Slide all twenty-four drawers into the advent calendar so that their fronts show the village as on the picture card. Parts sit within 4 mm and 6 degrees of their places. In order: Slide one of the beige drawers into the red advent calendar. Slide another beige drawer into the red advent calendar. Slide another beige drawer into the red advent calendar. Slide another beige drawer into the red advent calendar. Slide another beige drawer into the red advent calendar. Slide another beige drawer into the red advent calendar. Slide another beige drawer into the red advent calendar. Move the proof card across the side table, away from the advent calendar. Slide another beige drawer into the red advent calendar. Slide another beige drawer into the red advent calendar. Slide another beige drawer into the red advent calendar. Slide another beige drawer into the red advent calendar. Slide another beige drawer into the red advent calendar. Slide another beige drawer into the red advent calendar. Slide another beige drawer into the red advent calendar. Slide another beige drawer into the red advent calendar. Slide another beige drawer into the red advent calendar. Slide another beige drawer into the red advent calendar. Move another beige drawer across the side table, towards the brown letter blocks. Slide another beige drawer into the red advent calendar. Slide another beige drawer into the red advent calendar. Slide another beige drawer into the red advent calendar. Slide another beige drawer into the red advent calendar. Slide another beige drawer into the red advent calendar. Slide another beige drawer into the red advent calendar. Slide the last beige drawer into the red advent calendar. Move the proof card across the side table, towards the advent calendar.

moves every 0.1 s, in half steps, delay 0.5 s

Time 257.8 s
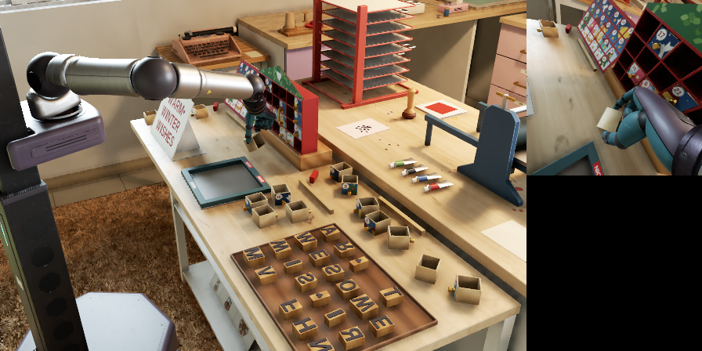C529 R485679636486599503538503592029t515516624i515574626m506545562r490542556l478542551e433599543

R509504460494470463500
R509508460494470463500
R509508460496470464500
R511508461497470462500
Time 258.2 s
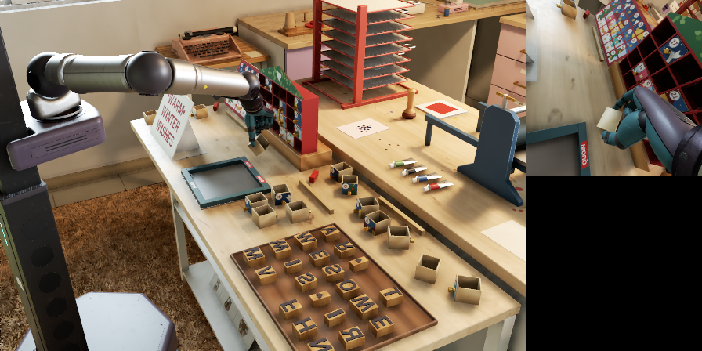C529 R488679629507600494522504598029t515516624i515574626m506545562r490542556l478542551e431597539

R512508459498470463500
R510510458501468462500
R510512458503470463500
R508514457505470464500
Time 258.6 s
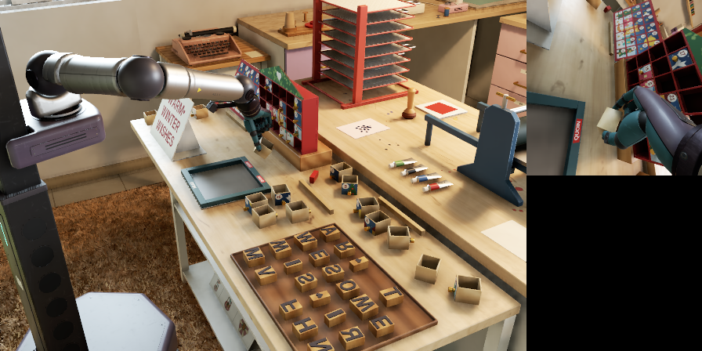C529 R491679622529596493505506600029t515516624i515574626m506545562r490542556l478542551e427599533

R509514460505472464500
R508516462506472467500
R508516466506474470500
R509518469506476474500
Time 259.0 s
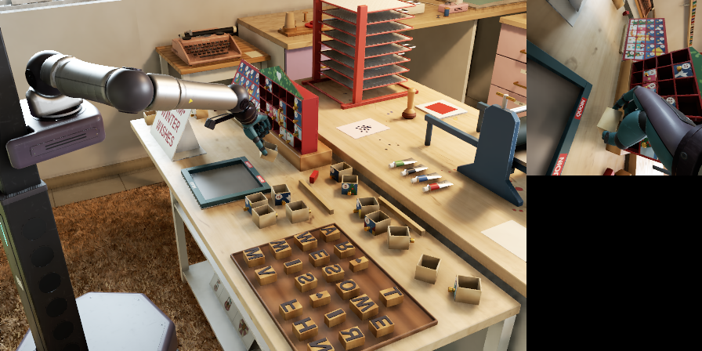C529 R494680615549587499488508599029t515516624i515574626m506545562r490542556l478542551e420606524

R509522473507480477500
R509526478506484480500e463572493
R505528485505488485500
R503532490
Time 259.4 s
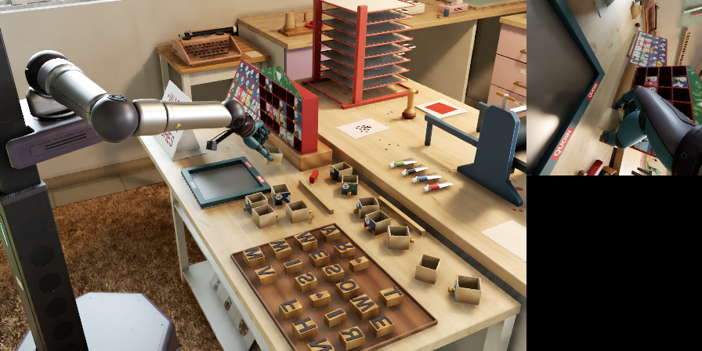C529 R496682609565575511474509596029t515516624i515574626m506545562r490542556l478542551e411621517

R501526494
Rt502511499r500501499
R498508499498500499500
hold
